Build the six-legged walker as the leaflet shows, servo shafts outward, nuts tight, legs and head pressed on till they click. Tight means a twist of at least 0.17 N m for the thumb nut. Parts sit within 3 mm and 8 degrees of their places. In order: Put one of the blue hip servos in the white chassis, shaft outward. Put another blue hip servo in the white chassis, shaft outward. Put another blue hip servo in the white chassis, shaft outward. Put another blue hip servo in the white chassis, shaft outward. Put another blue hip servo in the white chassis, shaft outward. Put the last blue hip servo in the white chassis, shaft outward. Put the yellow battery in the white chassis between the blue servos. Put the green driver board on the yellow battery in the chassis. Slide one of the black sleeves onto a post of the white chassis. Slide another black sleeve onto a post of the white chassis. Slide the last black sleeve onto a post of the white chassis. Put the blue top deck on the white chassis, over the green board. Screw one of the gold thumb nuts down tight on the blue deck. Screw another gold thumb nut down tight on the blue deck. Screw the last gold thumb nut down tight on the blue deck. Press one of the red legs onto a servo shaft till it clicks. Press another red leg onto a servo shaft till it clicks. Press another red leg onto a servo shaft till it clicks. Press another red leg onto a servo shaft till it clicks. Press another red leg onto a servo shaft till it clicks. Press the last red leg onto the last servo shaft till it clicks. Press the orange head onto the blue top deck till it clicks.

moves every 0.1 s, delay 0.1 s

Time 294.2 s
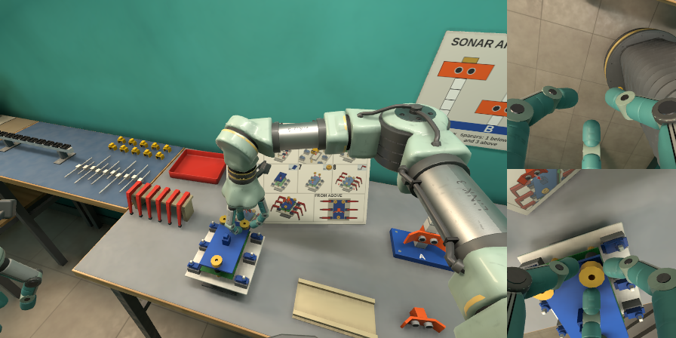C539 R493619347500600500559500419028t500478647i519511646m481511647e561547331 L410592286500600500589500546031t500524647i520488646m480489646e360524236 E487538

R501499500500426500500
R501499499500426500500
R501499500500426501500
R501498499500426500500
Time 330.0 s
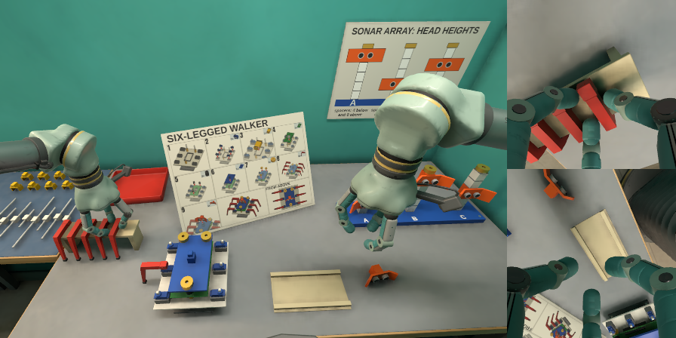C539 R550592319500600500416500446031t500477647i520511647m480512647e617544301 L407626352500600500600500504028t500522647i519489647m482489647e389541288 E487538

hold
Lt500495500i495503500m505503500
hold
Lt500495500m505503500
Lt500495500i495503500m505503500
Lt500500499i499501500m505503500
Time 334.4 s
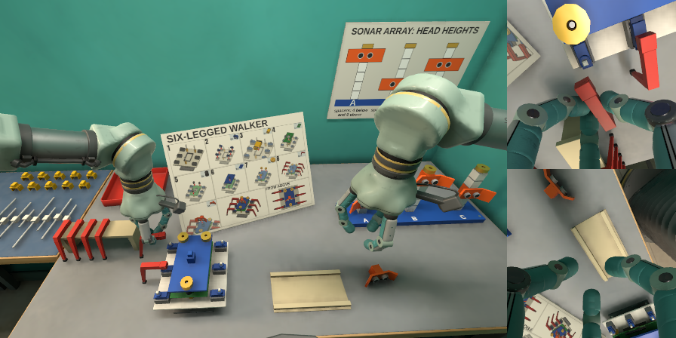C539 R550592319500600500416500446031t500477647i520511647m480512647e617544301 L440621340495600494512494401007t500517647i507495644m495495645e402531294 E487538

hold
L502503498
hold
Li490510492m508511493
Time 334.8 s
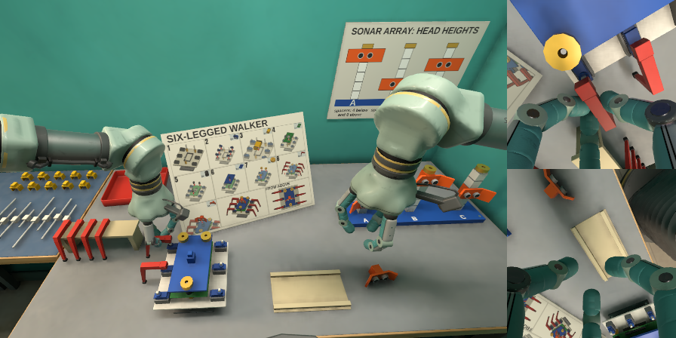C539 R550592319500600500416500446031t500477647i520511647m480512647e617544301 L442623340495600493504493400007t500517647i507495644m495495645e404532295 E487538

hold
hold
L499500499501500500500
L499502498502499500500
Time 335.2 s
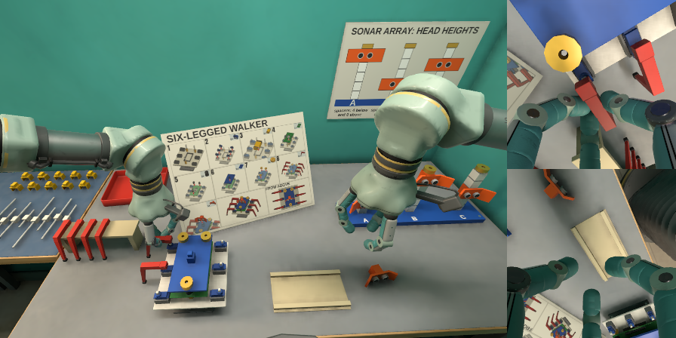C539 R550592319500600500416500446031t500477647i520511647m480512647e617544301 L442623340495600493504493400007t500518647i508495644m495495645e404532295 E487538

L499505498
L499506498502498500500
L499506498
L499506499
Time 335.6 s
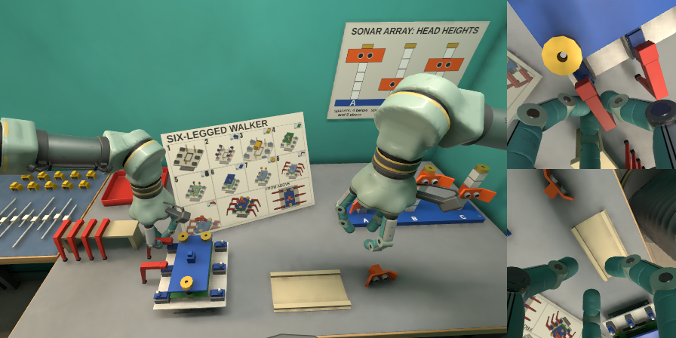C539 R550592319500600500416500446031t500477647i520511647m480512647e617544301 L442625340495600495506495400007t500518647i507495644m495495645e403534295 E487538

L500505498
Lm507511494
hold
hold
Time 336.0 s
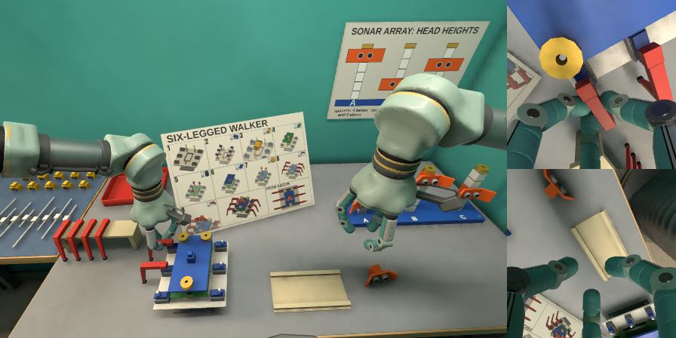C539 R550592319500600500416500446031t500477647i520511647m480512647e617544301 L442626340495600495506496400007t500518647i507495644m495495645e403534296 E487538

Lt500492497i495505497m504506497
Lt500499500i500500501m501500500
Lt500501500i501499500m499499500
Lt500503500i502499500m498499500
L499501499t500504499i503499499m496499499
Lt500504499i507497500m491496500
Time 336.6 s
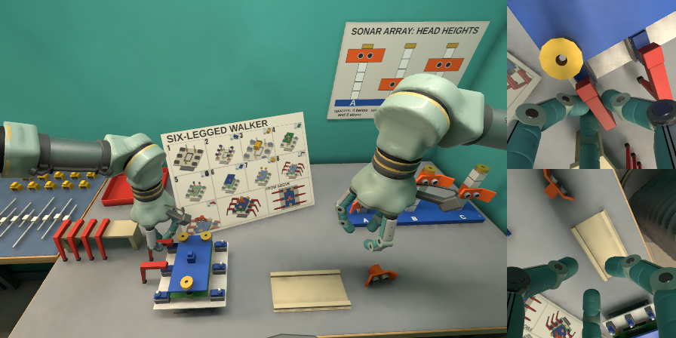C539 R550592319500600500416500446031t500477647i520511647m480512647e617544301 L442626340495600495506495400011t500521647i509494645m494494645e403535296 E487538

L499499499i507497502m489495501
Lt500499500i506497502m491496501
L500495498i504498501m495499501
L499490498i503499501m498500501
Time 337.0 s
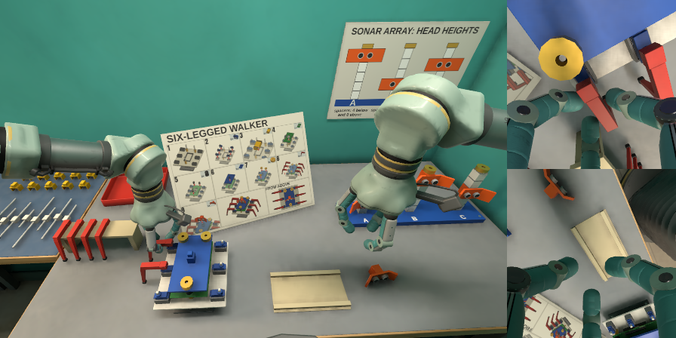C539 R550592319500600500416500446031t500477647i520511647m480512647e617544301 L442626340495600495506495400025t500523646i516491646m483489646e403535296 E487538

L499484498t500499500
L499482499
L500484499
L500490499
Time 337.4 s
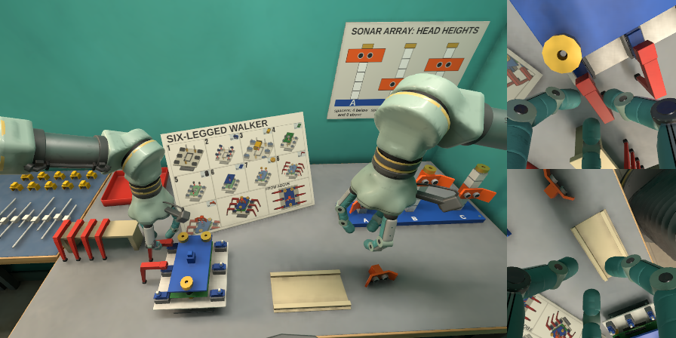C539 R550592319500600500416500446031t500477647i520511647m480512647e617544301 L442622340495600495506496400026t500521646i518490647m482489647e403531295 E487538

hold
hold
L499498499
hold
L500498498501499501500t500496500i496502500m504502500
